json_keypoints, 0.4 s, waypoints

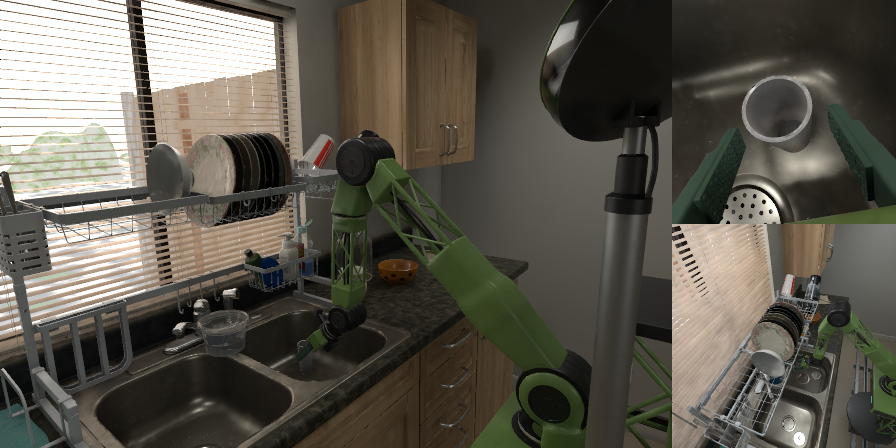R 799 36 818, 71 4 -70, 5 -100 0, 74. Base. Camera -153 941 1507, 65 -73 -20, -75 -66 -3
{"arm": {"points": [713.9, 31.9, 902.1, 796.9, 83.2, 817.8, 801.3, -10.9, 817.6]}, "base": [0.0, 0.0, 0.000]}

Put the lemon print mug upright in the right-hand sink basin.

{"arm": {"points": [660.3, 10.4, 983.5, 744.5, 55.1, 898.6, 745.9, -32.2, 898.8]}, "base": [0.0, -0.2, 0.000]}
